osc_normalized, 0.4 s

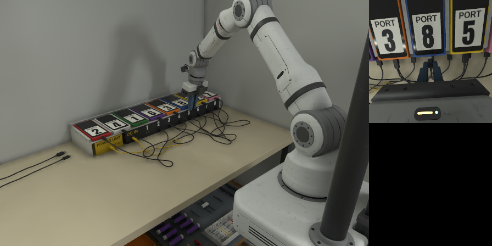R 698 -140 80, 17 0 -98, 3 -100 0, 11. Base. Camera -250 708 600, 69 -58 -43, -65 -76 0

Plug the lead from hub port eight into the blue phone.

[0.017, 0.003, -0.005, 0.000, 0.000, 0.000, 1.00, 0.000, 0.000, 0.000]
